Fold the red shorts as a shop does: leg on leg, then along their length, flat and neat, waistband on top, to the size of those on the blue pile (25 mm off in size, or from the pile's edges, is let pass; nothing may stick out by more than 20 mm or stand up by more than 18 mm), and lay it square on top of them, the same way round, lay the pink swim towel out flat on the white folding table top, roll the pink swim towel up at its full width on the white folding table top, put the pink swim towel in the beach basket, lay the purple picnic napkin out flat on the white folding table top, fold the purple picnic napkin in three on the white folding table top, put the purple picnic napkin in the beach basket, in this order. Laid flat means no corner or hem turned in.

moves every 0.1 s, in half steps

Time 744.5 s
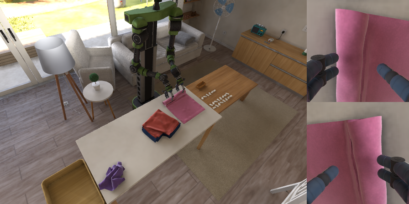C548 R564820556519595475443532576058t500462645i512537646m488537647e470771625 L597820586520595475560468426057t500538646i512463647m488464647e570772701

R489544519484500487500 L491542517484500487500
R493548513483500488500 L494546512482500486500
R502542506484500487500 L500540503483500488500
R507532499487498490500 L506530495487500490500
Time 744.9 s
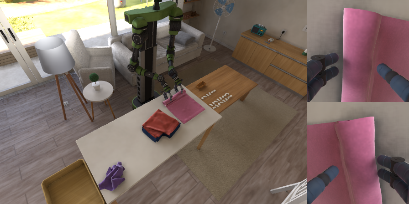C548 R562826558526590466446543573058t500462645i512537646m488537647e464770627 L595826588527590466557457430057t500538646i512463647m488464647e571771706

R510520497 L508518494
hold
hold
L504504499
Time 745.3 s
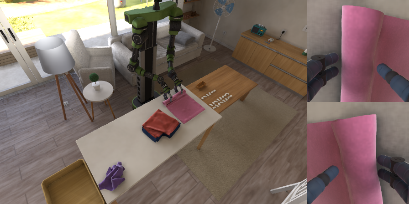C548 R563828557529588463447547571058t500462645i512537646m488537647e464770627 L596828587529588463556453432057t500538646i512463647m488464647e572771706

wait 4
L506504498
hold
hold
hold
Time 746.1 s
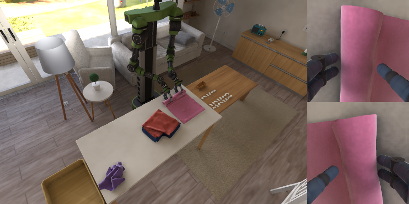C548 R563828557529588463447547571058t500462645i512537646m488537647e464770627 L596828587529588464556453432057t500538646i512463647m488464647e572771706

hold
Rt500505500i500495500m500495500 Lt500495500i500505500m500505500
hold
Ri500495500m500495500 Lt500495500i500505500m500505500
Rt500505500i500495500m500495500 Lt500494500i500505500m500505500
Rt500505500i500495500m500495500 Lt500494500i500505500m500506500
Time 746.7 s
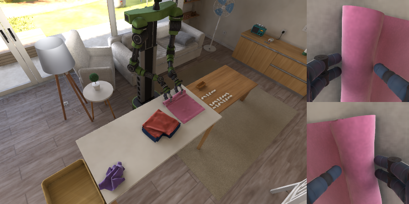C548 R563828557529588463447547571048t500467645i512532647m488532647e464770627 L596828587529588464556453432047t500532646i512468647m488469647e572771706

Ri500495500m500495500 Lt500494500i500505500m500506500
Rt500505500i500495500m500495500 Lt500494500i500505500m500506500
Rt500505500i500495500m500495500 Lt500494500i500505500m500506500
Ri500495500m500495500 Lt500494500i500505500m500506500
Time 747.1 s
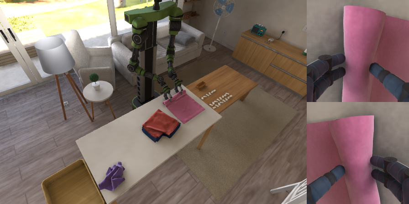C548 R563828557529588463447547571036t500473645i512526647m488527647e464770627 L596828587529588464556453432033t500525646i512474647m488475647e572771706

R503506500t500504500i500495500m500495500 L504506499t500494500i500506500m500506500
R504508499t500504500i500495500m500495500 Lt500494500i500506500m500506500
Rt500504500i500495500m500495500 L506508498t500494500i500506500m500506500
R506510498t500504500i500495500m500495500 L508508497t500494499i500506499m500506499
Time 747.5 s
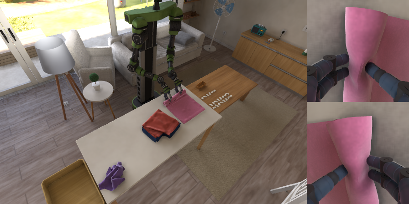C548 R563828557529588463447547571028t500477645i512521647m488522647e464770627 L596829587529588464556453432023t500519646i512479647m488480647e572771705

R506510498t500505500i500495500m500494500 L508508497t500493499i500506499m500507499
R506510498i500495500m500494500 L506508495t500493499i500506499m500507499
R506510498t500505500i500494500m500494500 L506508495i500506500
Rt500505500i500494499m500494499 L506508495t500500499i500506500m500507500
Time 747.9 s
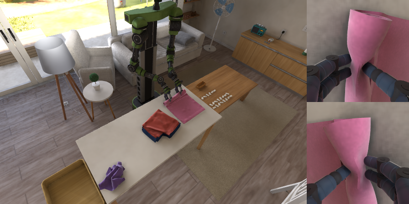C548 R563829557529588463447547571019t500481646i512517647m488517647e465770626 L597829587529588464556453432014t500515646i512483647m488484648e571771705

Rt500505500i500493499m500493499 Lt500500499i500507499m500508499
Rt500506500i500493499m500493499 Li500508499m500509499
Rt500501499i500493499m500493499 Li500508499m500509498
Ri500492499m500493499 Lt500498499i500508499m500509498
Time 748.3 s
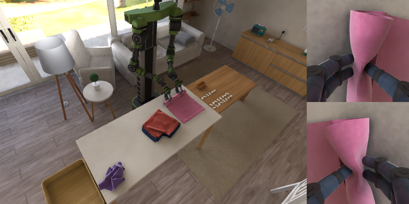C548 R564829556529588463447547571014t500483646i512515648m488514648e465770626 L597830586529588464556453432014t500518646i512487648m488488648e571771704

Ri500491499m500492499 Lt500498499i500508498m500505498
Rm500492499 Lt500498499i500509498
Rt500502500i500491499m500492499 Lt500498499
Rt500502499i500490498m500491498 Li500508499
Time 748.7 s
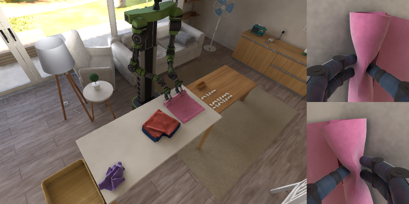C548 R564829556529588463447547571014t500480646i512511649m488510648e465770626 L597830586529588464556453432013t500520646i512490648m488489648e571771704

Ri500495498m500491498 Li500508499
R504506502t500506498i500493497m500494497 Lt500498500i500509499
Rt500511497i500491496m500493497 Lt500494498i500506497m500506498
Lt500491497i500507496m500508497
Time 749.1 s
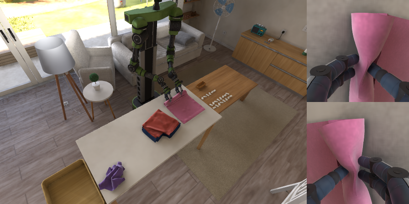C548 R564830556529588463447547571012t500479646i512508648m488507648e465770626 L597830586529588464556453432013t500522646i512494649m488490647e571771704

Rt500510497m500493497 Lt500490497i500507496
hold
hold
R498504507510502510500 L506502501510500510500
R493500511523502520500 L506500501523500520500
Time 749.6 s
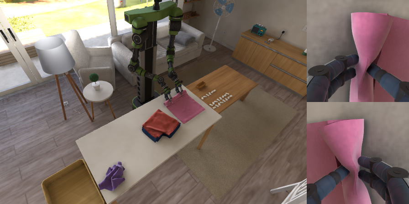C548 R563830557527590465446544572011t500479646i512508648m488507648e465770626 L597830586528590466557456431011t500521646i512493648m488491647e571771704

R495498509534502527500 L506496498532500528500
R499496508539500530500 L504496499538500531500
R504496505542498531500 L503496498540502532500
R505496503542498531500 L503498500542502533500
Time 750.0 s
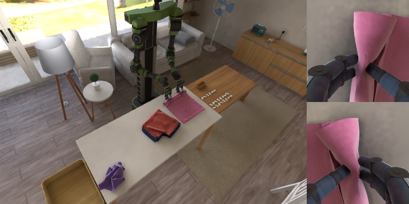C548 R562829558512598485442519579011t500480645i512509649m488507648e472772624 L597829587512598485562480424011t500520646i512493648m488491647e570772697

R505496503542498531500 L503498500542502533500
R504498502542498531500 L503498500539500533500
R504498502540498532500 L503498498539500533500
R503498500540500532500 L503498498539500533500
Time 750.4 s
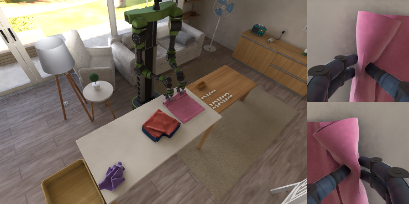C548 R562828559495600507440492580010t500481645i512509649m488507648e483773618 L596828587494600506563508423010t500519645i512492649m488491648e572773685

R503498500540500532500 L504498499540502532500
R504500499542500531500 L504500499540502532500
R504500499542500531500 L504500499540500532500
R503500500540500532500 L504500499540500532500
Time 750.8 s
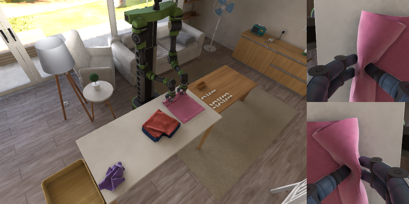C548 R562827559479593529444464575010t500481645i512509649m488508648e495772610 L596827587478593528559536427010t500518645i512492649m488490648e576772671

R503502500540500532500 L503500500540500532500
R503502500540500532500 L503500500539500533500
R503502500540500532500 L503502500539500533500
R503502500540500532500 L503502500539500533500
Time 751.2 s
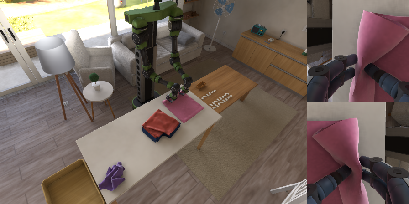C548 R561827560464580548452440564010t500482645i512510649m488508649e507769600 L595827588462580547550560438010t500518645i512492649m488490648e582768657

R502502499540500532500 L503502500540500532500
R502502499541500529500 L503502500539500530500
R501504502541500529500 L503504500539500530500
R501504502538500529500 L502504503536500530500
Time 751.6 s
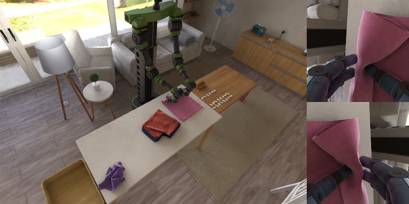C548 R561826560453563563462422550009t500482644i512510649m488509649e518763590 L595827588451563561540578452010t500518645i512492649m488490648e588761644

R501502502527500522500 L501502502526500523500
hold
L501502502
hold
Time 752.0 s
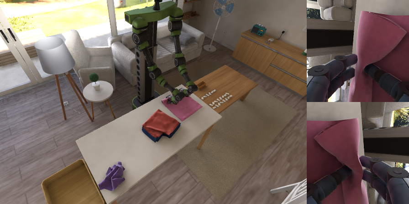C548 R561826560448550569470413540009t500482644i512510649m488508649e524759584 L595826589446550567531587461010t500518645i512492649m488490648e592756635

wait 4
R502502499 L501502502
hold
hold
hold
R506508495495500497500i500491496m500492496 L506508498496500495500t500495499
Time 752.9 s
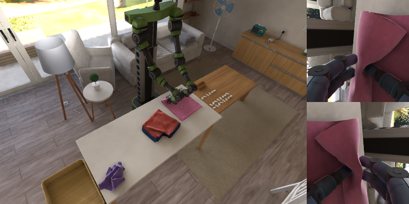C548 R560826560448550569470414540010t500482645i512510649m488508649e524759584 L595826589446550567532586461010t500518645i512492649m488490648e592756636

R509514493488500491500t500502500i500497497m500498497 L509512493490500490500t500498499i500502497m500502498
R513518487483500488500t500496501i500507498m500508498 L511518489484500487500t500504500i500491498m500492499
R513516487480500485500t500493501i500514498m500515499 L511518489480500485500t500507500i500485498m500486499
R511510489474500480500t500492500i500514498m500515498 L510510490474500480500t500507500i500485498m500485499
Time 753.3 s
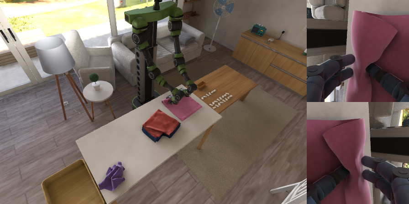C548 R562828559451557566466418545016t500480645i512514648m488513647e522760586 L596828588448557564536582456016t500520645i512487648m488487647e591758638

R508502491467500475500t500493500i500513498m500513499 L508502494466500473500t500506500i500488499m500487499
R505496496461500470500t500497500i500507499m500506499 L505494496461500470500i500494500m500495500
R503492498461500470500t500497500i500502500m500501500 L504492499461500470500t500503501i500498500
R504494499471500480500t500499500m500499500 L504494499473500478500t500501500
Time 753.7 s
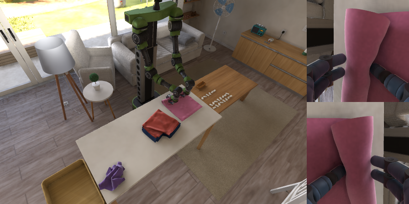C548 R563828557462577552454436561036t500474645i512527646m488527646e512767595 L597828586460577550548564440036t500527645i512474646m488474646e585765651

R504498499484500490500t500504499i500497500m500497500 Lt500496499i500503499m500502499
R504502499t500506498i500496499m500496499 Lt500494498i500504499m500503499
Rt500506499 Lt500495499
R503504500500500500500i500497500 L503504500500500500500t500497500i500503500m500503500
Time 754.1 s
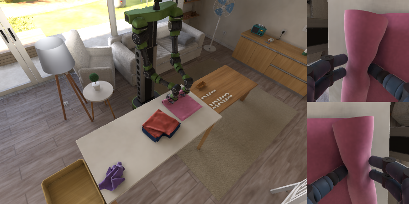C548 R563827557466582546451442565029t500478644i512524646m488523646e509768598 L598828586464582545551557436029t500523644i512477646m488476646e583767655

Ri500499500m500499500 Lt500498500
Rt500500501 Lm500501500
hold
Rt500499501 Lt500501500
R505500496493500495500t500498501i500501501m500501501 L505500496493500495500t500502501i500499500m500499500
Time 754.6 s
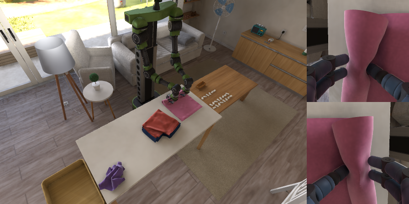C548 R563827557466582546451443565027t500478645i512523646m488523646e509768598 L597828586464582545552557436026t500521644i512479646m488477646e583767655

R508496491480500485500t500492501i500506501m500506501 L508496491480500485500t500508502i500493501m500494501
R513494487469500476500t500486501i500512501m500512501 L513494487469500476500t500514501i500487501m500488501
R516490485462500471500t500486500i500512500m500513500 L515492483461500470500t500514501i500486501m500487501
R518490484458500469500i500509500 L518490481460500468500t500510500
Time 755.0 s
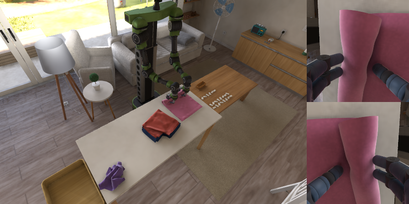C548 R565826555475590534445457572048t500467646i512532647m488532647e504770603 L599827584473591533557542429048t500533646i512469647m488468647e580769661

R519488480458500469500 L519488480460500468500
R521488478458500469500 L521488478460500468500
R521488475458500469500t500499500 L523488477460500468500
R523488477460500468500 L523488477460500468500
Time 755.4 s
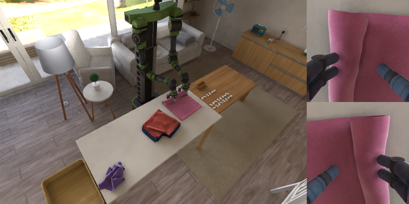C548 R568824551491599512440485579057t500462646i512537647m488537646e495772610 L602824580490599511562515423057t500538646i512464647m488463647e576772672

R523488477460500468500 L521488475458500467500
R521490481466500473500 L519490480466500473500
R513496487476500483500 L513496487478500482500
hold
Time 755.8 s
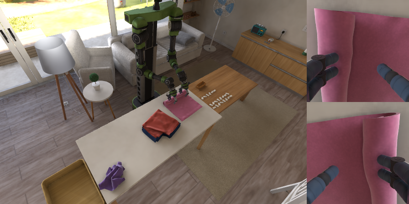C548 R571822548505600494440508580058t500462646i512537647m488537646e488773615 L605822576505600493563491423057t500538646i512464647m488463647e573773679

hold
L504504499
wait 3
L504504499
hold
L506506501
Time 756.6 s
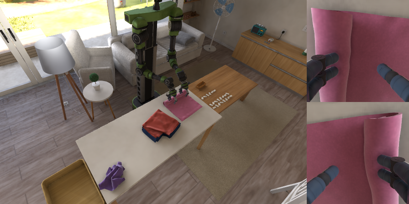C548 R571822547508599490440512579058t500462646i512537647m488537646e487773616 L606822575508599490562488423057t500538646i512464647m488463647e573773680

L506504501
Ri500501500
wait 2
R509504495499500498500m500500501 L509504493499500498500
R516504488498500497500 L514504486496500498500
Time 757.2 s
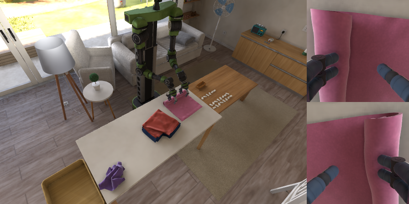C548 R571822547508599490440512579058t500462646i512537647m488537647e488773616 L606822575508599490562487423057t500538646i512464647m488463647e573773680

R519502482496500498500 L518502481
R521502478495500497500m500499500 L519502480496500498500
R519502480 L519502480495500497500
R518502481495500497500 L519502480
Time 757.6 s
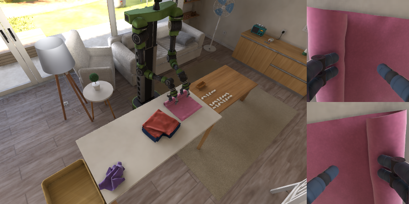C548 R574822544509599488440515579058t500462646i512537647m488537647e490773614 L608822572509599488562485423057t500538646i512464647m488463647e574773678

R514500486i500499500 L514502486498500497500
hold
L506504498
hold
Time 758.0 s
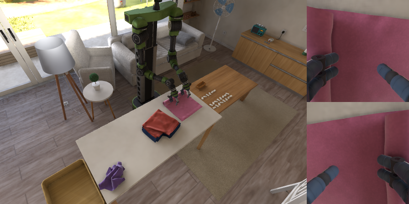C548 R575821542511598486441517579057t500462646i512537647m488537647e491773613 L610822570511599487562483424057t500538646i512464647m488463647e574772676

hold
hold
hold
R501484502496500498500t500498500i500502500m500502500 L499484506495500497500t500502500i500497500m500498500
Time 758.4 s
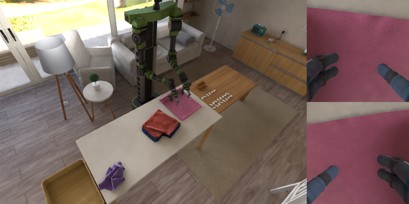C548 R575821542511598486441517579057t500462646i512537647m488537647e491773614 L610822570511599487562483424057t500538646i512464647m488463647e574772676

R498466507492500493500 L493466513491500495500
R488466520488500491500 L483466526488500491500
R476480534488500491500 L474480538488500491500
R468498546488500491500i500501500 L468496546490500490500
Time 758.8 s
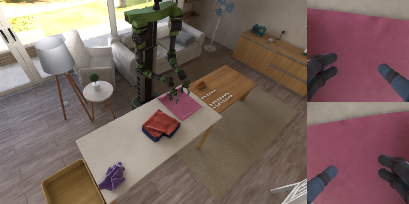C548 R573816544515597481441524577061t500460646i512538647m488538647e486773617 L607817573515597481561476425061t500540646i512461647m488462647e572773683

R466506547488500491500 L466504547488500491500
R469518542488500491500 L469516542488500491500
R478528533488500491500 L478528533488500491500
R484538528488500491500 L483538526487500490500
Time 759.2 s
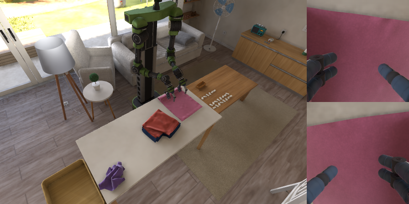C548 R568817550519595475443531576061t500460646i512539647m488538647e475772623 L602817580519595476560469426061t500540646i512461647m488462647e571773694

R487542526488500491500 L486544521487500490500
R489548519487500490500 L490546516486500488500
R493550513486500488500 L495548509486500488500
R501544504486500488500 L501542502487502490500
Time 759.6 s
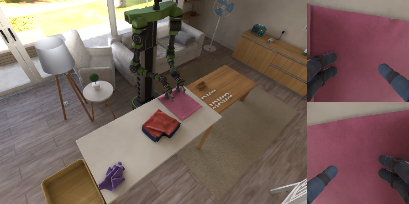C548 R566824554525591468445541573061t500460646i512539647m488538647e469771625 L600824583526591468558459430061t500540646i512461647m488461647e571772700

R509534498488500491500 L505532493490502490500
L508518491
L508510494
hold
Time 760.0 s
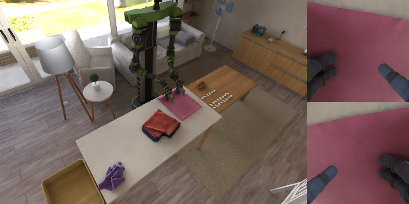C548 R566828553528589463447546571061t500460646i512539647m488538647e469771625 L600828582529588464555453431061t500540646i512461647m488461647e571772700

R503506500
hold
hold
R508484497502500503500 L509482493502500503500
R508462494505500503500m500501499 L513460487505500506500i500500499m500499499
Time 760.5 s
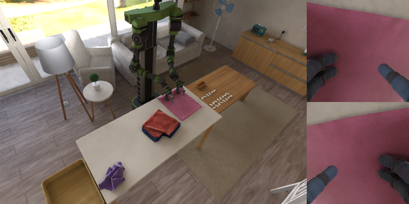C548 R566827553528589463447546571061t500460646i512539647m488538647e469771625 L600828582529589464556454431061t500540646i512461647m488461647e571772700

R506446498507500505500 L510446490505500506500
R501446507507500505500m500501500 L503444500507500505500
R497450512507500505500 L497448510507500505500
R494454518 L492452516i500500501
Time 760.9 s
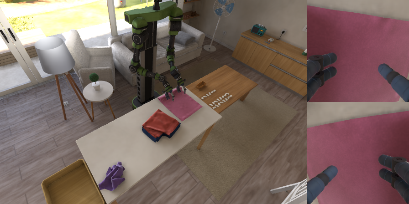C548 R566818553526591466446543573062t500460646i512539647m488539647e469771625 L601818581527590467557457430062t500540646i512461646m488461646e570772700

R482468529 L484466528m500500501
R469484542502500503500 L473484539
R461496554 L464496551501500502500
R459502558 L461502557
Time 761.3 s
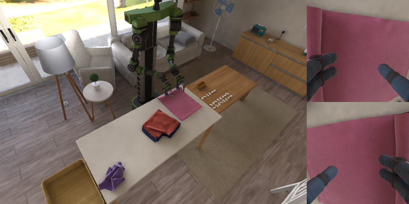C548 R562814558525591468445541573062t500460646i512539647m488540647e463770627 L597814587526591468558459429062t500540646i512461647m488460647e571771705

R459504558 L459504555
R459504558 L459504555
R457506559 L458504553
R461504557 L461504554
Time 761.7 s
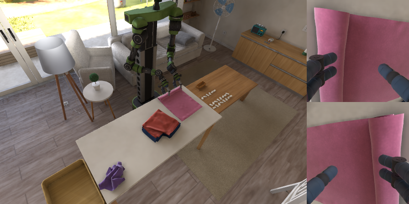C548 R554814568525591467445541573062t500460646i512539647m488540647e453766628 L589814596525591468558459429062t500540646i512461647m488461647e574769714

R471504541 L471504538
hold
hold
hold
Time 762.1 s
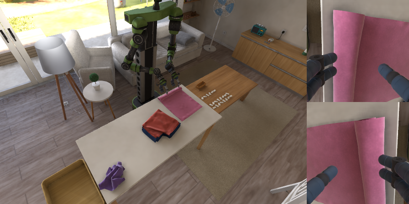C548 R550814572524591468445541573062t500460646i512539647m488540647e447764627 L585814601525591468558459429062t500540646i512461647m488461647e577767718

L504504499
R502504503
hold
R502514506499498498500 L504512502499500498500
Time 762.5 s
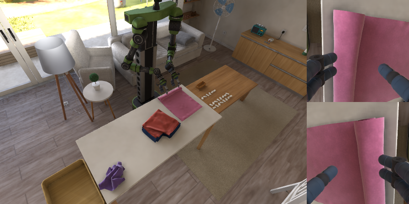C548 R550814573524591468445541573062t500460646i512539647m488540647e447764627 L585814601525591468558459429062t500540646i512461647m488461647e577767718

R501528507496498498500 L501528504498500497500
R497544510495500497500 L499544506495500497500
R496552511493500495500 L498552507493500495500
R497556510493500495500 L498556507493500495500
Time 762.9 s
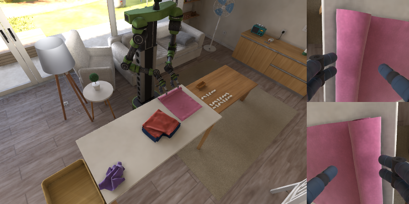C548 R550820574527590465446544572062t500460646i512539647m488540647e446763626 L584820602528590466557456431062t500540646i512461647m488461647e578767719

R498558507493500495500 L501558507493500495500
R501552502 L504552502
R508542497 L509540495
R509528493 L511526491
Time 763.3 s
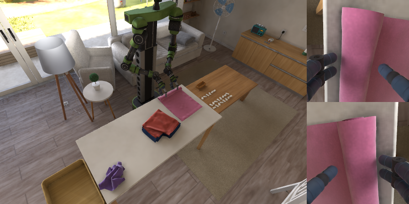C548 R550827574528588463447547571062t500460646i512539647m488540647e446764625 L584827602529588463556453432062t500540646i512461647m488461647e579767718

L509516493
R506508498
hold
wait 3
Rt500505500i500495500m500495500 Lt500495500i500505500m500505500
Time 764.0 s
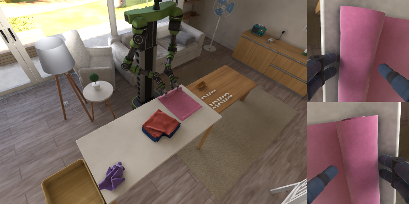C548 R550828573528588463447547571062t500460646i512539647m488540647e447764625 L585828601529588463556453432062t500540646i512461647m488461647e578767717

hold
Rt500505500i500495500m500495500 Lt500495500i500505500m500505500
Rt500505500i500495500m500495500 Lt500495500i500506500m500505500
Rt500505500i500495500m500495500 Lt500495500i500506500m500506500
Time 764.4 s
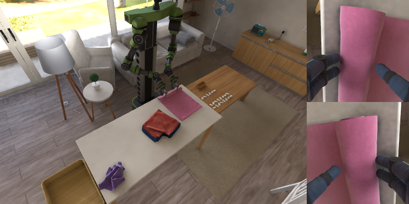C548 R550828573528588463447547571051t500466646i512534647m488534647e447764625 L585828601529588463556453432051t500534646i512466647m488466647e578767717

Rt500505500i500495500m500495500 Lt500495500i500506500m500506500
Rt500506500i500495500m500494500 Lt500495500i500506500m500506500
Rt500506500i500495500m500494500 Lt500494500i500506500m500506500
Rt500506500i500495500m500494500 Lt500494500i500506500m500506500
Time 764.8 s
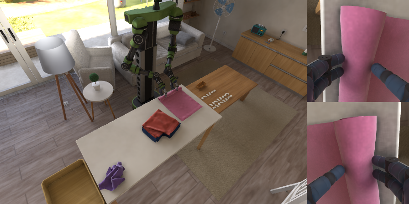C548 R550828573528588463447547571041t500471646i512529647m488529647e447764625 L585828601529588463556453432040t500529646i512472647m488472647e578767717

Rt500506500i500495500m500494500 Lt500494500i500506500m500506500
Rt500506500i500495500m500494500 Lt500494500i500506500m500506500
Rt500506500i500495500m500494500 Lt500494500i500506500m500506500
R504504499t500506500i500495500m500494500 L506506498t500494500i500506500m500506500
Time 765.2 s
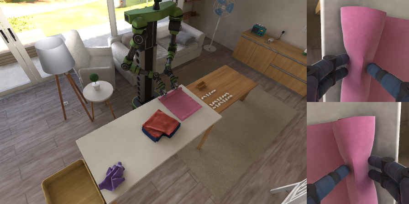C548 R550828573528588463447547571026t500479646i512523647m488522647e447764625 L585828601529588463556453432025t500521646i512480647m488479647e578767717

R506506498t500506500i500495500m500494500 Lt500494500i500506500m500506500
R506508498t500506500i500495500m500494500 L506508495t500494500i500507500m500507500
R506510498t500506500i500494500m500494500 L506508495t500494499i500507499m500507499
Rt500506500i500494500m500494500 L506510495t500494499i500507499m500507499
